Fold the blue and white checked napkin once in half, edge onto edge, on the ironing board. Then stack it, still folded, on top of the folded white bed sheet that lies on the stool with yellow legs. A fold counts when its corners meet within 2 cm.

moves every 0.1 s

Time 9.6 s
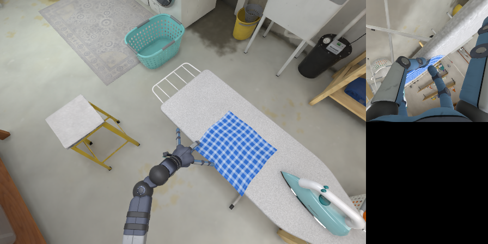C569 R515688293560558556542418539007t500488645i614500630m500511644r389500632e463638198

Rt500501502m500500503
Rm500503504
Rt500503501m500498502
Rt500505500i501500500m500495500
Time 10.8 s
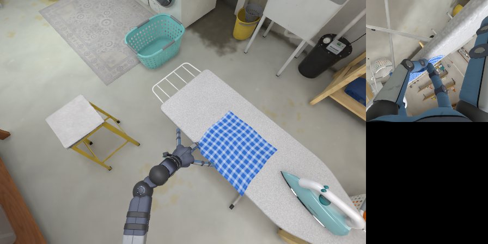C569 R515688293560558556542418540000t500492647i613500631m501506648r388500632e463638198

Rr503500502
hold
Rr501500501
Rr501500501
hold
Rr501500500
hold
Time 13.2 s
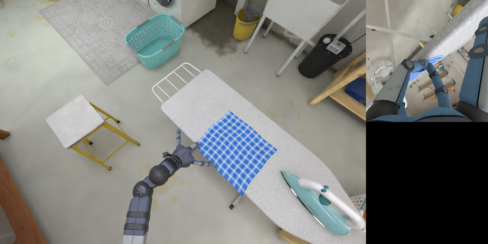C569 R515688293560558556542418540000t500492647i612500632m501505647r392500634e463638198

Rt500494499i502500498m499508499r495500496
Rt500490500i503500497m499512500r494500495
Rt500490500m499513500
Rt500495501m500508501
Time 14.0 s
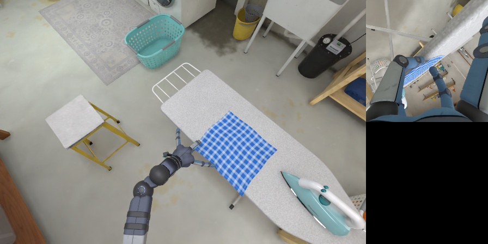C569 R515689293560558556542418540020t500482647i615500629m500518647r386500629e463638198

R504505496t500503500m500497500
R502499497t500505500m500495500
R500494498t500505500m500494500
R500495499t500505500m500494500
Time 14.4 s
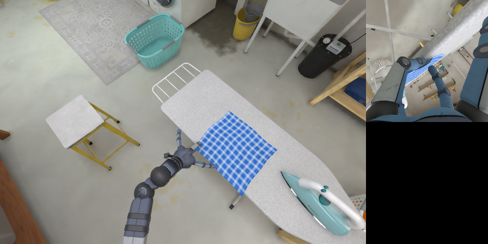C569 R516688292560558556542418539011t500487647i615500629m500514647r386500629e462638197

Rt500505498i499500501m500492496r501500501
Rt500501500i500500501m500498500r499500500
Rt500502500m500497500
Rt500503501m500498502
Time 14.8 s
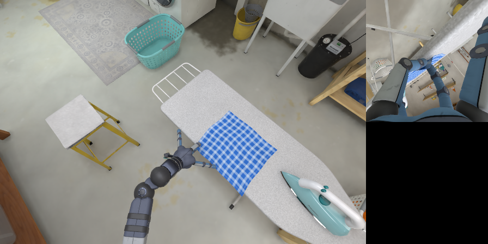C569 R516688292560558556542418539003t500490646i614500630m500509647r385500629e462638197

Rt500504500m500496500
Rt500499500i501500499m500495500
Rm500494500
Rm500493501
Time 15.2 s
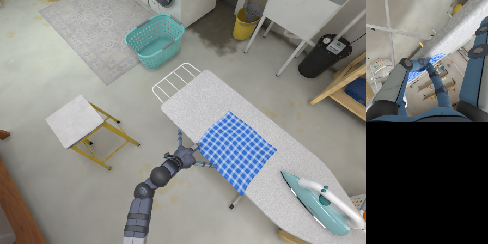C569 R516688292560558556542418539000t500489647i613500631m500505648r387500630e462638197

Rt500506497m500489498r499500499
Rt500510496i499500500m500489492r501500500
Rt500511495i498500501m500488490r502500501
Ri498500501m500489491r502500501
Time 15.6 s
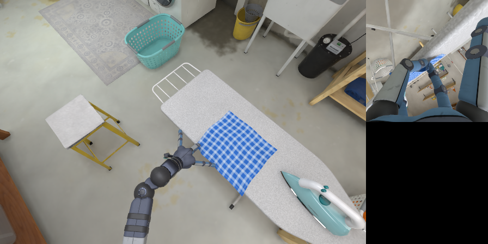C569 R516688292560558556542418540000t500492646i609500634m500505648r391500634e462638197

Rt500507497m500490493
hold
Rt500507497m499488493
Ri504500497m499486492r496500497
Rt500508496m499485492
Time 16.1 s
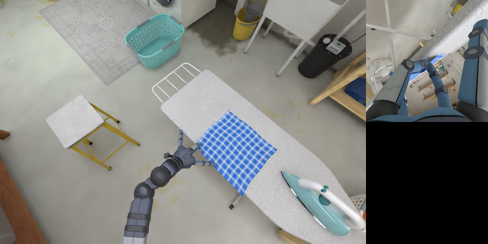C569 R516688292560558556542418539000t500493646i607500636m501506648r393500636e462638197

Rt500508495i503500497m499484490r497500497
Rt500509495i501500499m499483490r499500499
Rt500510494m499482488
Ri496500503m499481488r504500502
Rt500511493i496500503m499480487r504500503
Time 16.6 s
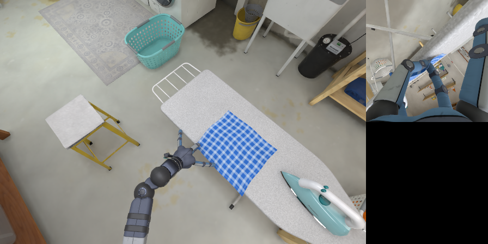C569 R516688292560558556542418539000t500494646i609500634m501505647r392500635e462638197

Rt500512493m499479486r504500503
Rt500513492i497500502m499478485r503500502
Rm499476484r503500502
Rt500514491i497500502m499475483r503500502
Rt500515491i497500502m499474482
Rt500516490m499473481r502500501
Ri497500501m499472480r502500501
Rt500517489i498500501m499471479
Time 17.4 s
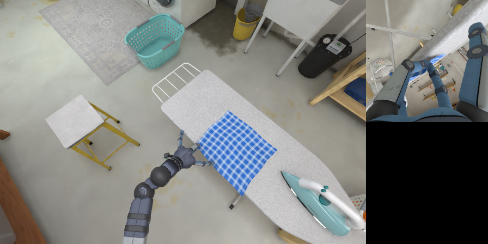C569 R516688292560558556542418539000t500494645i600500640m501504647r400500640e462638197

Rt500518488i498500501m498470477r502500501
Rm498469476
R502497499502501500500t500519487i498500501m499468475r502500501
R507490496505503502500t500520486i498500501m499468474r502500501
R513483492507506504500i498500501m498467473
R517478490510507505500t500521485i498500501m498466472r502500501
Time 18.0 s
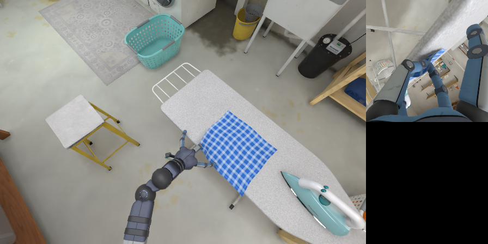C569 R518685291560556557545417534000t500494645i598500641m502504647r402500641e462638195

R517477491511507504500t500522484m498465470r502500501
R514482492508506503500i498500502m498464469
R509488495506504502500t500523483i498500502m498463468r502500501
R504495497t500524482i497500501m498463467r502500502
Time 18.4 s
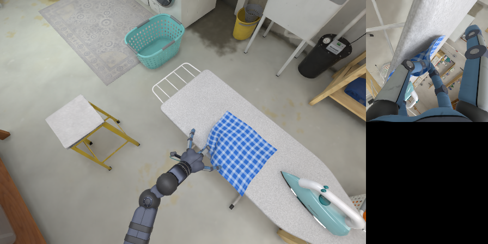C569 R525676287563552558553417518000t500494645i597500642m502504647r404500642e460637191

Ri498500501m498462466r502500502
Rt500525481i498500500m498461464r502500501
R500500500t500526480i498500501m498460463r502500501
Rm498460462r502500501
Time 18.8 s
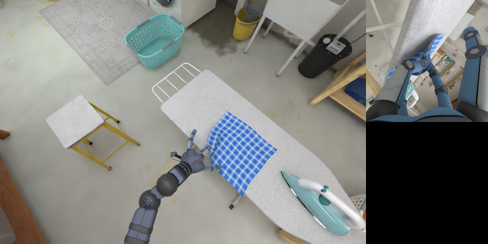C569 R526675287563551558553417516000t500495645i593500643m502504647r407500644e460637191

Rt500527479i498500501m498459461r502500501
Rt500527478m498458459r503500501
Ri498500501
hold
Rt500527478r501500500
hold
Ri499500500
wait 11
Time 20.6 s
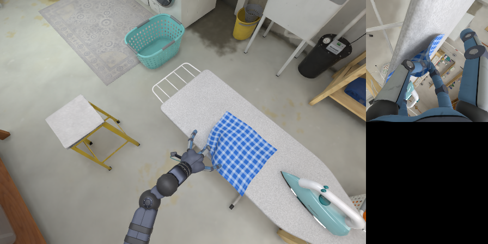C569 R526675287563551558553417516000t500496644i589500645m503504647r411500645e460637191

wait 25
Rt500526479
hold
hold
hold
hold
hold
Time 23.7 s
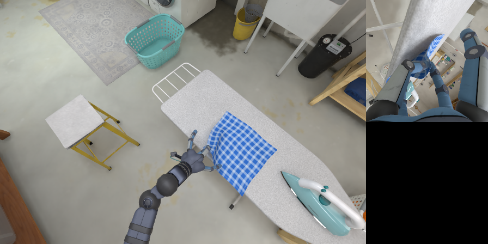C569 R526675287563551558553417516000t500496644i589500645m505504647r411500645e460637191

hold
R506489503502501502500
R513478505504503504500
R521470507506506506500
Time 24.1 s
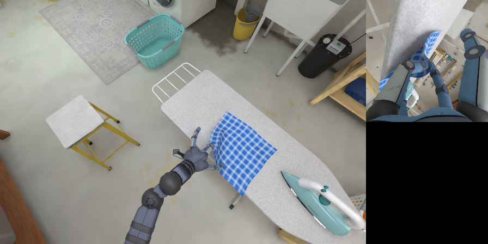C569 R529669288563552558557418511000t500496644i589500645m505504647r411500645e460637193

R526467507508507508500
R533471507510508509500
R538480504510508509500
R543491503510508509500
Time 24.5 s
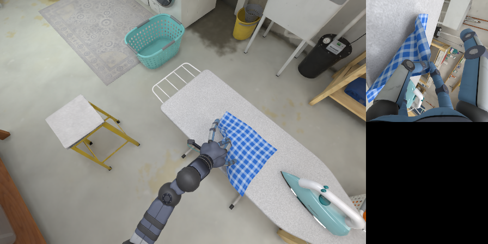C569 R542659290563551558567426494000t500496644i589500645m505504647r411500645e463638202

R546501501509508509500
R547504499509507508500
R546505495509506507500
R542505488509507508500
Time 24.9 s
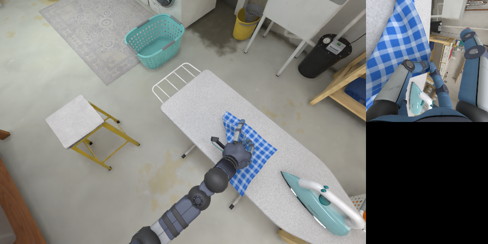C569 R566660289563551559574438474000t500496644i589500645m505504647r410500645e473637210

R539503481510508510500
R532498472510509510500
R526493464510509510500
R519490460511508510500
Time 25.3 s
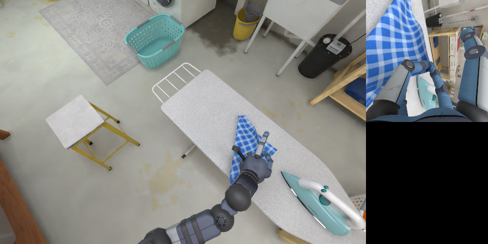C569 R579659275563551558578456455000t500496644i589500645m505504647r410500645e482635209

R515488460511508510500
R505491464510509510500
R496495468510509510500
R485506470511508511500
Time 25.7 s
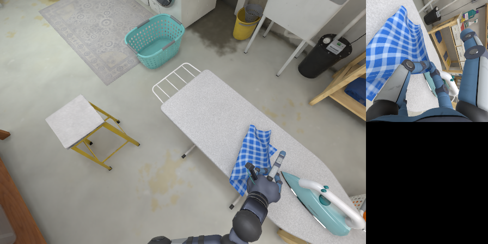C569 R580655260563551558576476439000t500496644i589500645m505504647r411500645e483636204

R477515471510508510500
R473523473509508509500
R474529475508507508500
R478534479508506507500
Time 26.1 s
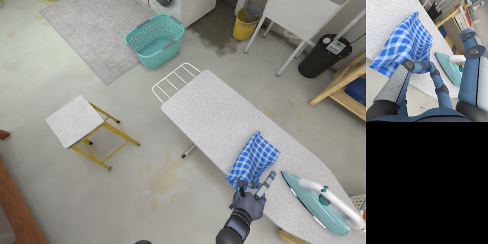C569 R568667248563552558570495429000t500496644i589500645m504504647r410500645e470638201

R482539483508506507500
R487541488507506506500
R489540493505505505500
R493531496503504504500
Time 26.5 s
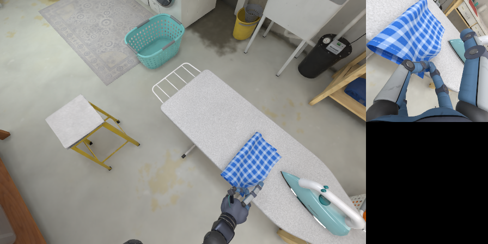C569 R562684243563551559564508424000t500496644i589500645m504504647r410500645e463638201

R497520498502502503500
R499510500
R500503500
hold
hold
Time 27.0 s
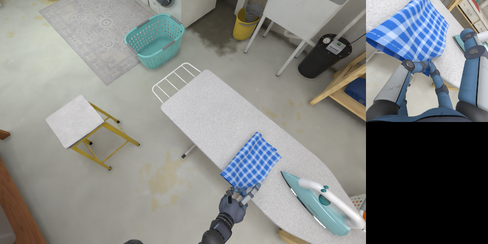C569 R562688243563552559563510423000t500496644i589500645m504504647r410500645e463638201

hold
R506500493
R511501487
R513500486
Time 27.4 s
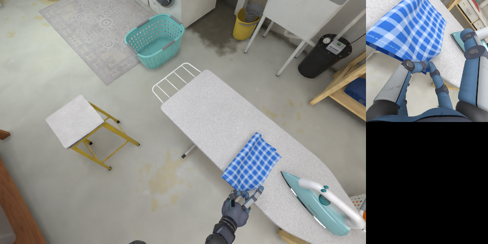C569 R565688239563552558563510423000t500496644i589500645m504504647r410500645e466638201

R510500488t500525480
R506500492t500516487i507500497m496469473r493500497
Rt500498497i516500491m497494491r484500491
Rt500485502i520500488m497514499r480500488
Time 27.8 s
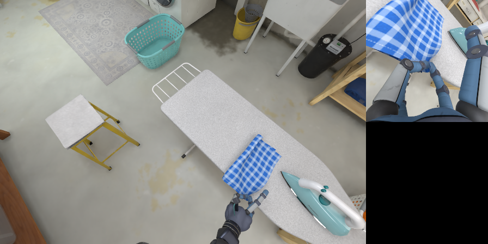C569 R567688237562552559563510423000t500495643i596500642m504505646r404500642e469638200

Rt500482504i516500489m496518501r484500489
Rt500483504i512500491m495519502r488500491
Rt500494502m498509502
R501500500m499502500
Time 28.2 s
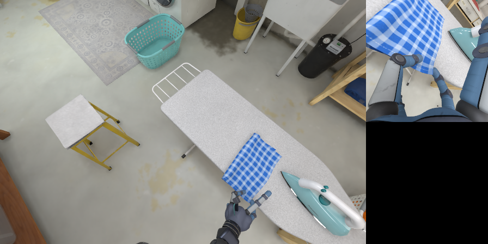C569 R567688237562552558563510423030t500477647i614500629m500523647r386500629e469638200

R500500499t500501500m501500500
R494499492
R487497486t500499499m500501500
R488492489498499498500t500498500m500502500
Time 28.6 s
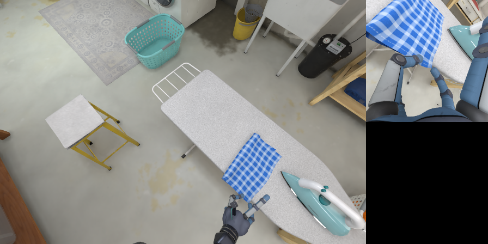C569 R564687233563552558563510423029t500477646i615500629m500523646r385500629e467638200

R492487495495497496500
R495484501491495494500t500497500m500503500
R496484505488494492500t500498500m500502500
R496485507487493491500t500498500m500502500
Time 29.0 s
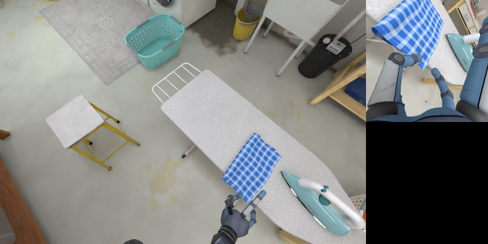C569 R562681233563554556569494427034t500475647i615500629m500525646r385500629e463638201

R496486507487492491500t500498500m500502500
R497487507487492491500
R497489507487492492500m500502500
R497491508487492492500t500499500
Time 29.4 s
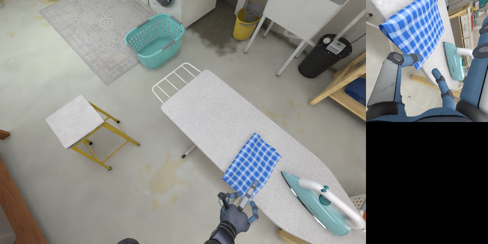C569 R560675237564557552575468442038t500473647i615500629m500527646r385500629e459638202

R499493509487492492500t500498500m500502500
R501495511487492493500
R504495513486492494500m500502500
R507495516486491494500t500499500
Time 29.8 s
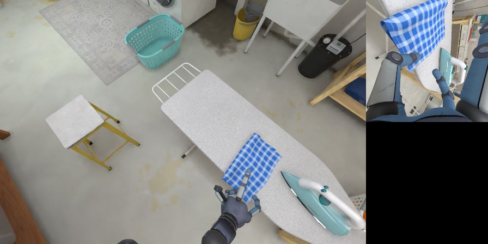C569 R561672242564561548577450461042t500471647i615500629m500529646r385500629e459638202

R510495518486491494500t500498500m500502500
R512495521487491495500
R513496523487490495500
R514497524487490495500m500501500
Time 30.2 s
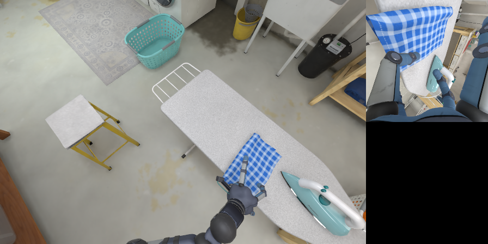C569 R567671251562565544577438484045t500469647i615500629m500531646r385500629e466638202

R515497525487490496500
R515498525487489496500
R515498524487489495500
R514499523487489495500
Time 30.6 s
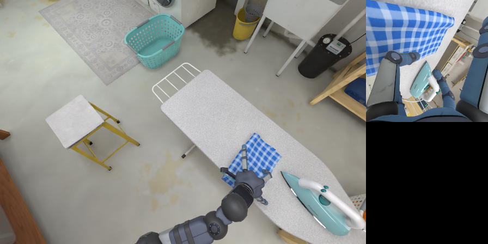C569 R573670262559570540573432510046t500469647i615500629m500531646r385500629e476637206

R514500523488488495500
R514502524488488495500
R514503524488489495500
R514504525489488495500
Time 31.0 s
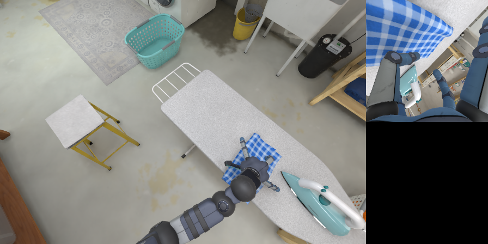C569 R580671273558572538563431536046t500469647i615500629m500531646r385500629e485634214

R515506524489488496500
R515509524489489497500
R514513522491491498500
R509517513495495500500
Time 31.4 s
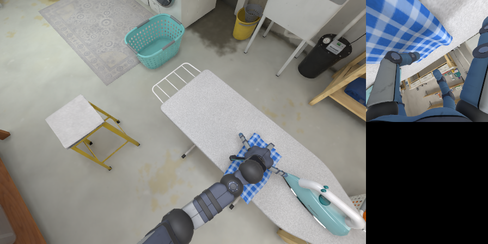C569 R586676283555576536553435554046t500469647i615500629m500531646r385500629e495629222

R504518505498499501500
R501512501499500501500
hold
hold
hold
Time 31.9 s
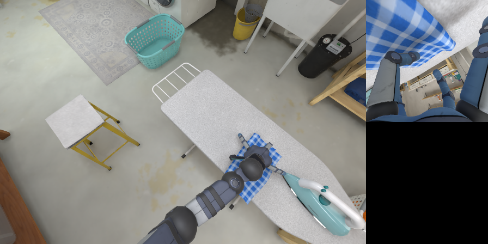C569 R586680283554577535554437556046t500469647i615500629m500531646r385500629e497627224

R500501499
R500506499
R500510500
R500505500
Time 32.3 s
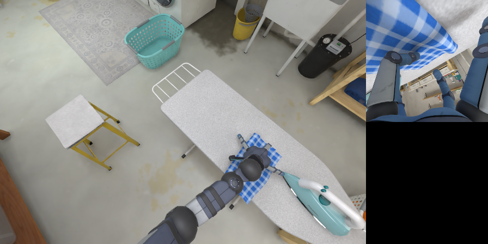C569 R586683283554577535554437556046t500469647i615500629m500531646r385500629e497627224

R500499500
R500499500
R500501500
hold
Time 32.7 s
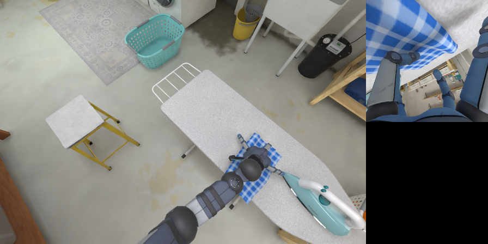C569 R586683283554577535554437556046t500469647i615500629m500531646r385500629e497627224

R500501500
hold
hold
R499500501
R494501507501500501500
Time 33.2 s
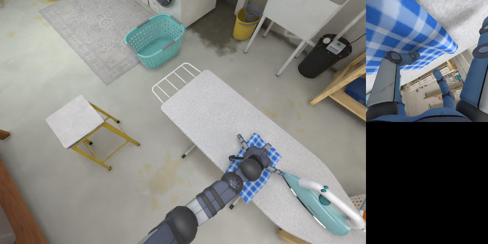C569 R586683283554577535554437556046t500469647i615500629m500531646r385500629e497627224

R489502513502499501500
R488502516502499501500
R489501514502499501500
R494500508
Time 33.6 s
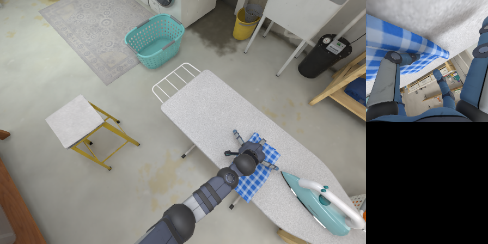C569 R582684289552577538554436554046t500469647i615500629m500531646r385500629e496627226

R498500502
hold
R500500500
hold
R500499500
R501491498
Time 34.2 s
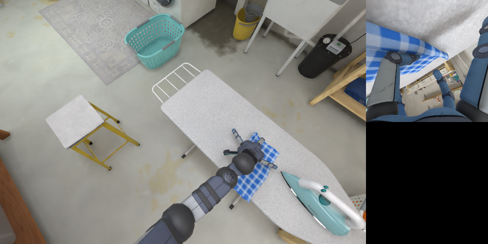C569 R581684290552576539554436554046t500469647i615500629m500531646r385500629e495627226

R502484495
R503488483498501499500
R502496472497501499500
R501500466497501498500
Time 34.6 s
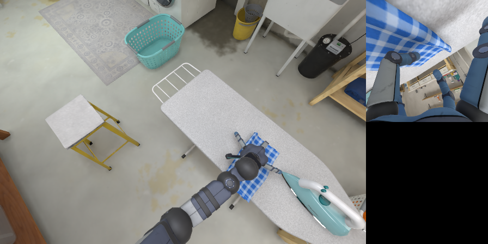C569 R582679283553577536554437555046t500469647i615500629m500531646r385500629e493629222

R502500467497502497500
R501505476
R502509486498501499500
R501507494
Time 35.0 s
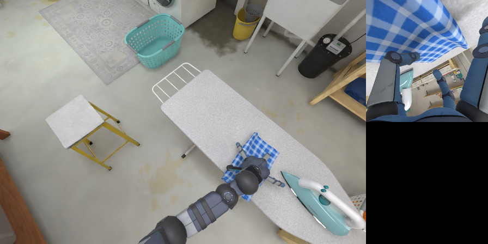C569 R583680272555576533554437556046t500469647i615500629m500531646r385500629e490632218

R500503499
hold
hold
R500501500
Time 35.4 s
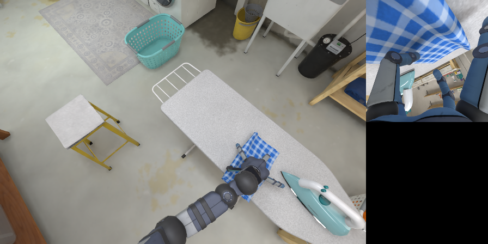C569 R583682271556577532553437557046t500469647i615500629m500531646r385500629e490632217

R500506500
R500509500
R499504500
hold
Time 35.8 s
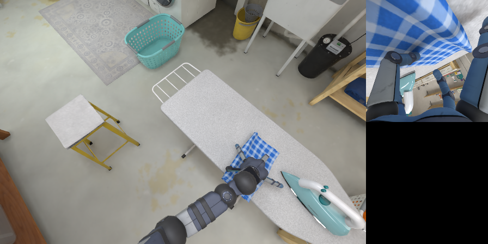C569 R583684271556577532553437557046t500469646i615500629m500531646r385500629e490632218

R500501500
hold
R500501500
hold
Rt500498500
Rt500498501
hold
R496501504501500501500t500498501
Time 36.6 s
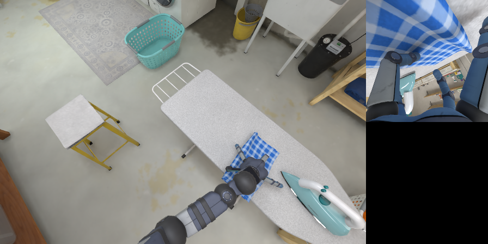C569 R583684271556577532554437557045t500470646i615500629m500531646r385500629e490632218

R492502508502499501500
R490502509t500497501
R491502508501499501500
R494502505501500501500t500496501
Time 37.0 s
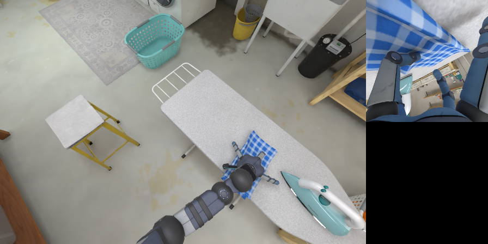C569 R579684275554577534554437556044t500471646i615500629m500531646r385500629e488632218

Rt500495501
hold
Rt500494502
R499500500
R498492500t500494502
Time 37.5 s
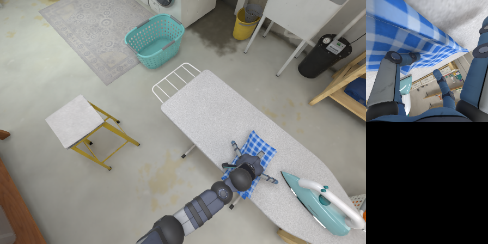C569 R579684275554577534554437556045t500470646i615500629m500531646r385500629e488632218

R497484497t500494502
R491485488t500499500
R484492479499500499500t500503499
R479497473498501499500t500504499
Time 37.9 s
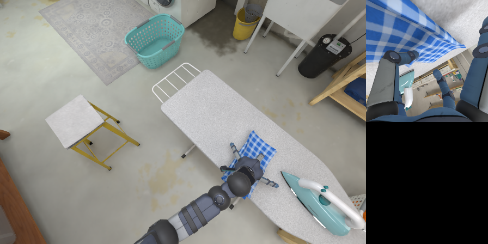C569 R575679272554577534554437556050t500465648i615500629m500531646r385500629e483635214

R480500473498501499500
R486506480
R492510489
R497507495
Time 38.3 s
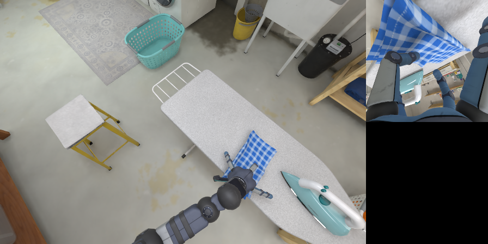C569 R568681262555577532554437557047t500469647i615500629m500531646r385500629e475637208

hold
hold
hold
R500503500
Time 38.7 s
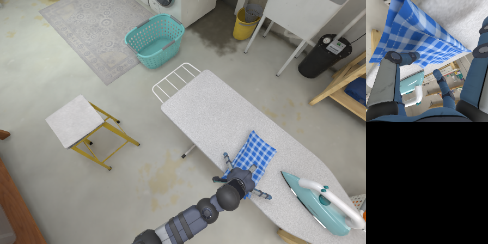C569 R567682261556577532554437557047t500469647i615500629m500531646r385500629e474637208

R500508500
R500508500
R500502500
hold
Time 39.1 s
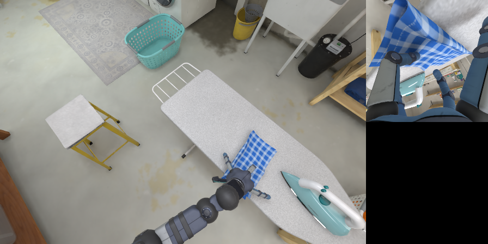C569 R567684261556577532554437557046t500469647i615500629m500531646r385500629e474637208

R500501500
hold
hold
hold
R498501501
